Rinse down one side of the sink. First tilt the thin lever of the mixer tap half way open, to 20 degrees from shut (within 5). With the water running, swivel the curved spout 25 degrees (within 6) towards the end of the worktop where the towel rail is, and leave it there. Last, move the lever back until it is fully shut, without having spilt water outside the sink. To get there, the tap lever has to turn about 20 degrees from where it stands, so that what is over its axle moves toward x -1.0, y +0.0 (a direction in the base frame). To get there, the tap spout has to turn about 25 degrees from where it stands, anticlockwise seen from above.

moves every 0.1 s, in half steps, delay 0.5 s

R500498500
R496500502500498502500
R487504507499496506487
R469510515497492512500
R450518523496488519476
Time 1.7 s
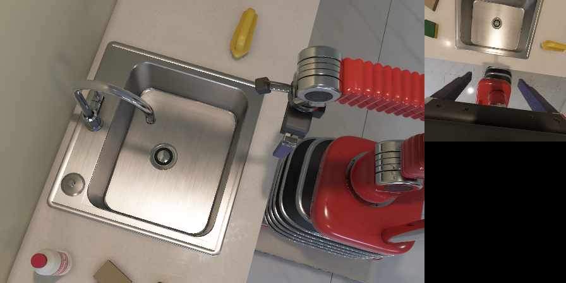C574 R558755331501600499529500596128

R435526533494484523500
R425530538493480527476
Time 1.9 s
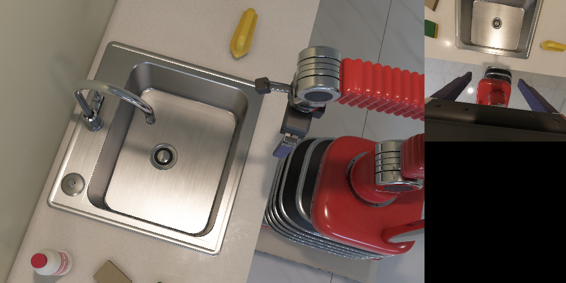C574 R558756331501600499529500596128

R420532540493478531500
R416532539493478533484
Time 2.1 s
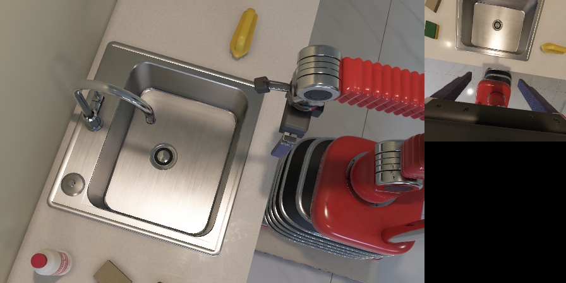C574 R556756332498600499528502596128

R416534541493478533500
R414534541493478533490
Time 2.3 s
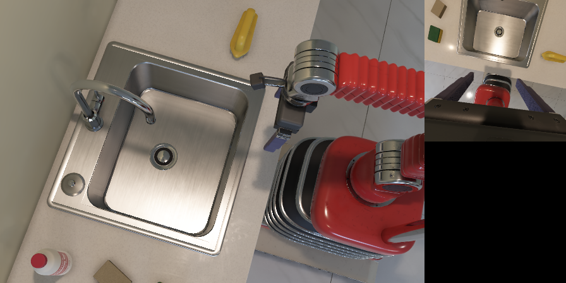C574 R550759335491600497523505597113

R412534543493480533500
R410534543493480533491
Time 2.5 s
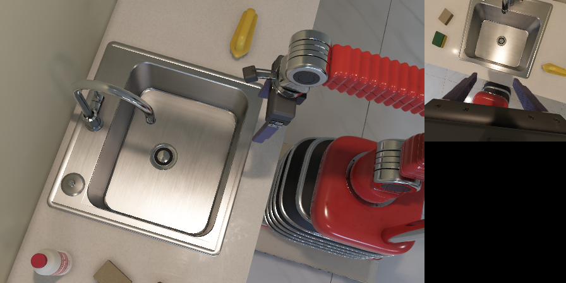C574 R543762339482598493515510598095

R410536545493478533500
R408536546493478533493
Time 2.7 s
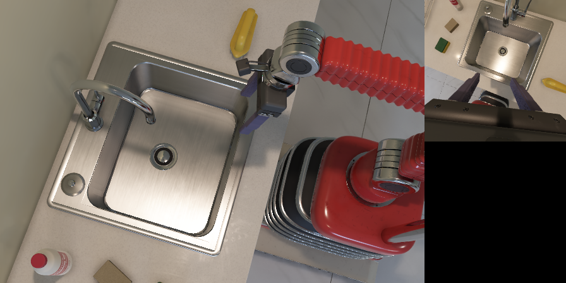C574 R534766343472595488506514599083

R406538546493480533500
R406536546493480533494
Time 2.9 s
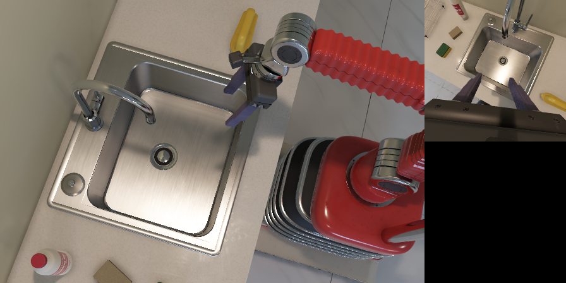C574 R525770347463591483496517599074

R406536546493480531500
R404536546493480531496
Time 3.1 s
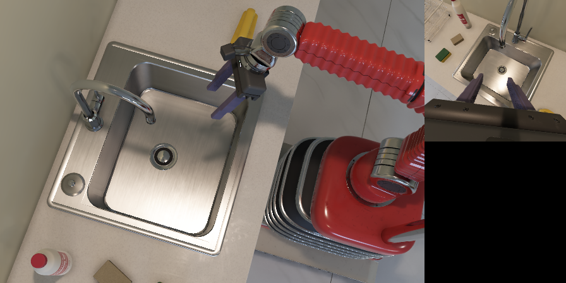C574 R516774352455586478487518597066

R404538546493480531500
R406538548493480531495
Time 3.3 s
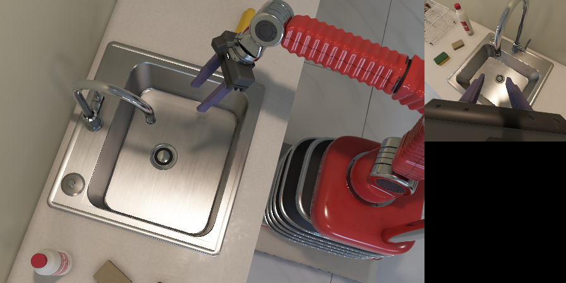C574 R507778356448580472477519596059

R408538548493480529500
R408536546491482529500
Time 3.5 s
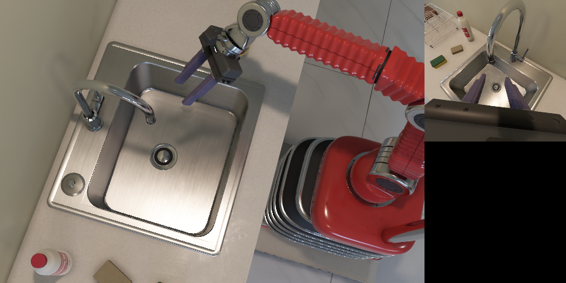C574 R497782361441574466469518593053

R408536546493482529500
R412534547493484527500
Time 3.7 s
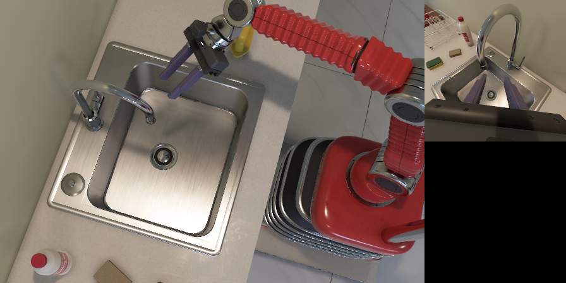C574 R488786366437567460460517590049

R416532543492486525500
R422530540494486523500
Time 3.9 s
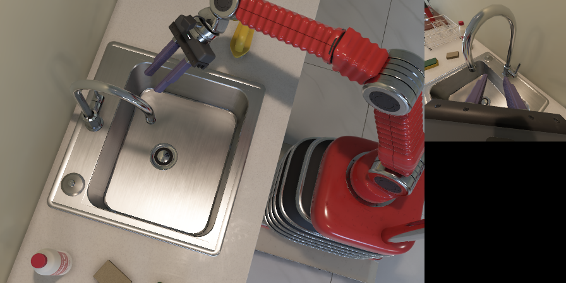C574 R478790371434559454452515587044

R437526533496488519500
R458518522495494513500
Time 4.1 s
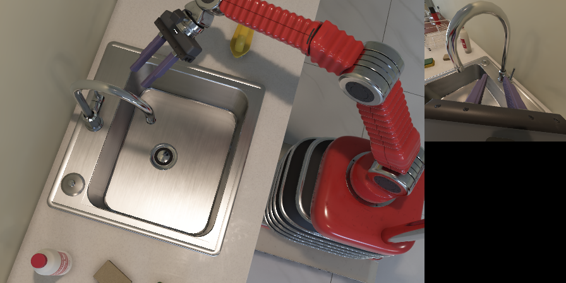C574 R469794376432551448445512583044

R477504512497498508500
hold
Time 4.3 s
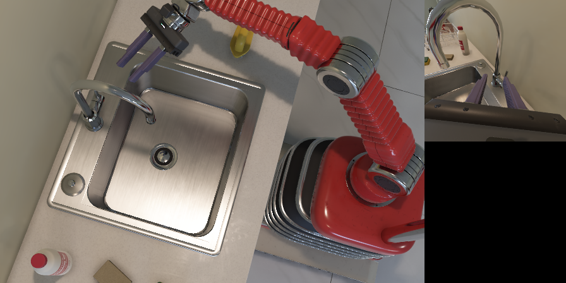C574 R460798381431544442439509579044

hold
hold
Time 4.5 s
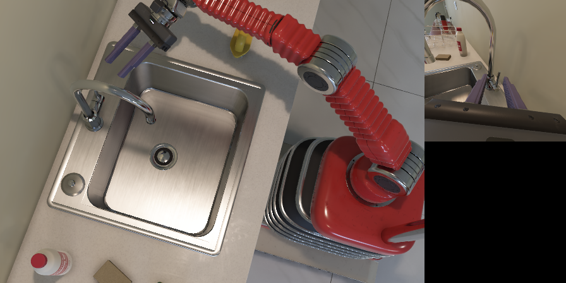C574 R452802385432539438435506576044

hold
hold
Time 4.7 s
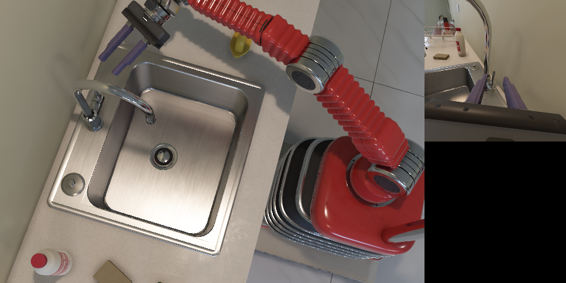C574 R449803387431535436433504574044

hold
R500494500
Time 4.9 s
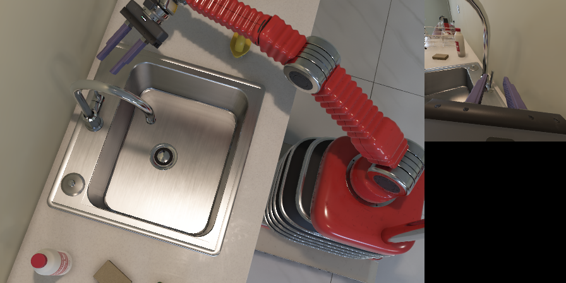C574 R448803387431535436433504574044

hold
R502494500
hold
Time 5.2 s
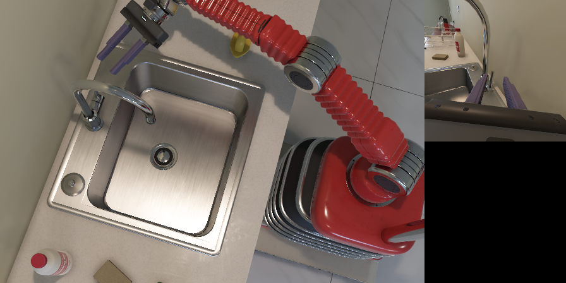C574 R448803387431534436433504574044

hold
R495502490500500500496
R488510481500500502484
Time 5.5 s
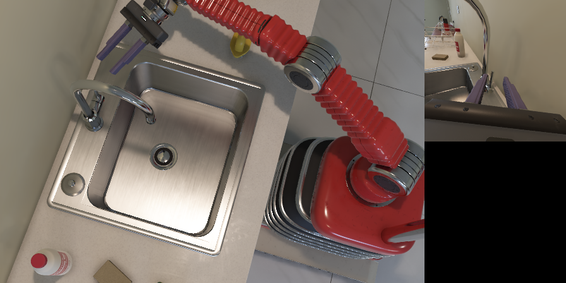C574 R448803387431534436433504574044

R476520464
R467528455
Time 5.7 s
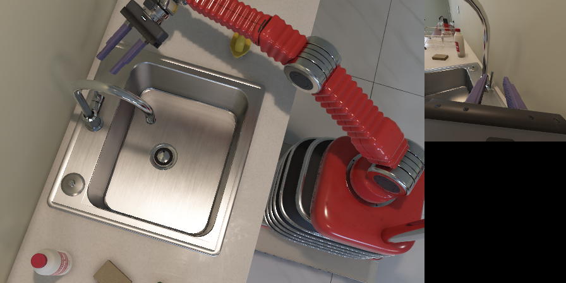C574 R448803387431534436433504574044

R465528451
R468522461500500500500
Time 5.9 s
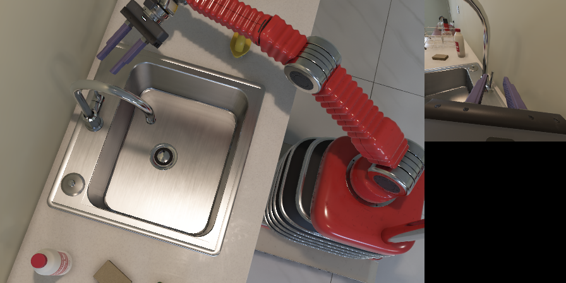C574 R448803387431534436433504574044

R471512469
R475510474
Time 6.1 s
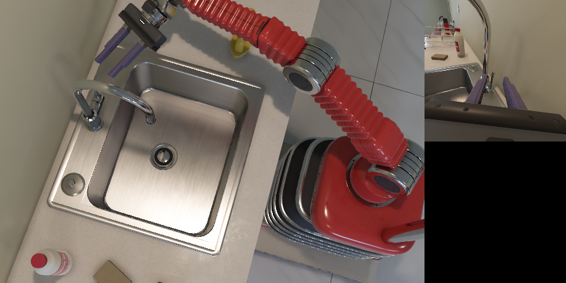C574 R447805385431534436433503574044

R484506484
R491500491
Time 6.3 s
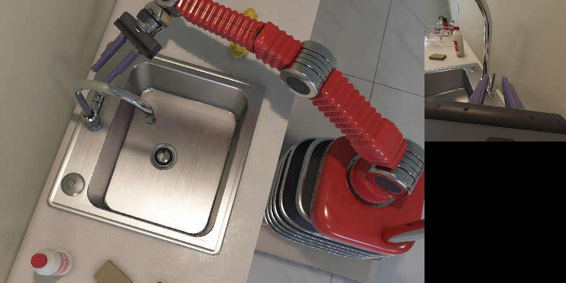C574 R443808379431534436433503574032

hold
R500496498
